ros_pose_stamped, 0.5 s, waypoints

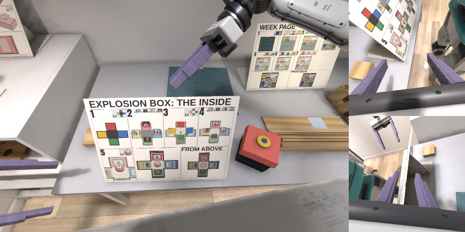R 441 -68 302, -24 75 -62, 86 -13 -50, 40. L 276 279 157, 11 -76 -65, -99 -15 0, 100. Base. Head -10 54. Camera 142 -13 566, 58 -10 -81, -17 -98 0
right_pose: {position: {x: 0.4406, y: -0.0680, z: 0.3020}, orientation: {x: -0.741, y: -0.509, z: -0.125, w: 0.420}}
right_gripper: {position: 0.0398}
left_pose: {position: {x: 0.2762, y: 0.2791, z: 0.1571}, orientation: {x: 0.687, y: -0.593, z: 0.318, w: 0.276}}
left_gripper: {position: 0.0997}
base: {forward: 0.0000, left: 0.0000, turn_left: 0.000}
head: {pan: -0.173, tilt: 0.941}

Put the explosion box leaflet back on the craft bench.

right_pose: {position: {x: 0.4594, y: -0.0984, z: 0.3449}, orientation: {x: -0.741, y: -0.509, z: -0.125, w: 0.420}}
left_pose: {position: {x: 0.2761, y: 0.2791, z: 0.1573}, orientation: {x: 0.686, y: -0.593, z: 0.318, w: 0.276}}
head: {pan: -0.173, tilt: 0.940}
